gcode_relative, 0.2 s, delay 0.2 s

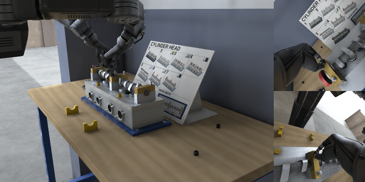R 450 -46 175, 0 0 -100, -79 62 0, 3, tips 12 28 105, 13 51 107, 6 36 62, -8 33 55, -18 33 50. L 504 154 173, -1 1 -100, -99 17 1, 2, tips 13 -28 104, 14 -49 106, 6 -37 61, -8 -34 54, -18 -33 49. Base. Camera -41 -1058 442, 49 82 -30, 85 -52 -3

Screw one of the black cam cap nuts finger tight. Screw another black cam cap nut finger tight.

T1 G91 G1 X0.1 Y-0.6 Z-0.3 A0.0 B0.1 C-14.7 S0.0
T1 M100 (thumb) 1.9 5.8 -2.9
T1 M100 (index) 1.6 -5.4 -2.7
T1 M100 (middle) 0.0 0.0 -1.0
T1 M100 (ring) 0.0 0.0 -1.1
T1 M100 (little) -0.4 -0.1 -1.4
T2 G91 G1 X0.5 Y-0.1 Z0.5 A-0.2 B0.2 C-14.7 S0.3
T2 M100 (thumb) -0.4 1.1 0.2
T2 M100 (index) -0.3 1.0 -0.8
T2 M100 (middle) 0.0 0.0 -1.6
T2 M100 (ring) 0.1 0.1 -1.0
T2 M100 (little) -0.1 0.0 -1.4
